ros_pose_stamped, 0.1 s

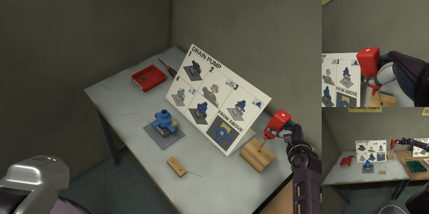R 682 -276 235, 37 72 -59, 92 -37 14, 36, tips 20 16 106, 17 65 105, 3 64 106, -11 66 103, -23 84 88. Base. Camera 85 -197 891, 54 35 -77, 54 -84 0
pose: {position: {x: 0.6817, y: -0.2756, z: 0.2354}, orientation: {x: -0.719, y: -0.525, z: -0.407, w: 0.203}}
gripper: {position: 0.0365}
thumb: {thumb_x: 0.0198, thumb_y: 0.0157, thumb_z: 0.1058}
index: {index_x: 0.0171, index_y: 0.0653, index_z: 0.1054}
middle: {middle_x: 0.0032, middle_y: 0.0643, middle_z: 0.1062}
ring: {ring_x: -0.0106, ring_y: 0.0660, ring_z: 0.1027}
little: {little_x: -0.0234, little_y: 0.0841, little_z: 0.0879}
base: {forward: 0.0000, left: 0.0000, turn_left: 0.000}

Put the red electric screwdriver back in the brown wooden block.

pose: {position: {x: 0.6788, y: -0.2763, z: 0.2321}, orientation: {x: -0.726, y: -0.524, z: -0.398, w: 0.200}}
gripper: {position: 0.0211}
thumb: {thumb_x: 0.0184, thumb_y: 0.0363, thumb_z: 0.1017}
index: {index_x: 0.0170, index_y: 0.0566, index_z: 0.1045}
middle: {middle_x: 0.0038, middle_y: 0.0550, middle_z: 0.1038}
ring: {ring_x: -0.0106, ring_y: 0.0658, ring_z: 0.1027}
little: {little_x: -0.0232, little_y: 0.0838, little_z: 0.0880}
base: {forward: -0.0001, left: -0.0002, turn_left: 0.000}
